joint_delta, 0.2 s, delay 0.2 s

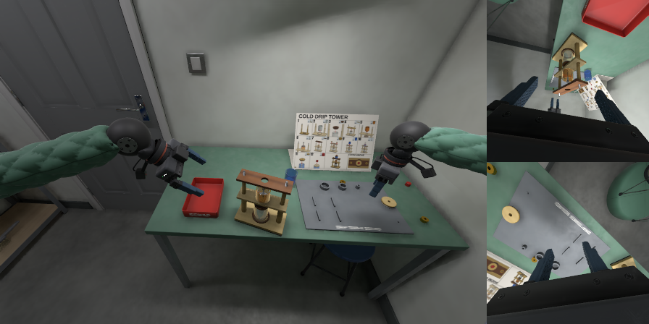R joints 63 91 -70 126 87 -84 -8, 532 -525 203, -1 1 -100, -69 72 1, 55. L joints 73 57 -72 136 90 -58 -19, 559 69 304, 9 -65 -75, 99 -3 15, 109. Torso joints 680. Base. Camera 144 -12 690, 77 -9 -64, -12 -99 0

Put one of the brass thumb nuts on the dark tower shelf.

R465553484444500560443497 L500500500499500500499500 B500500500
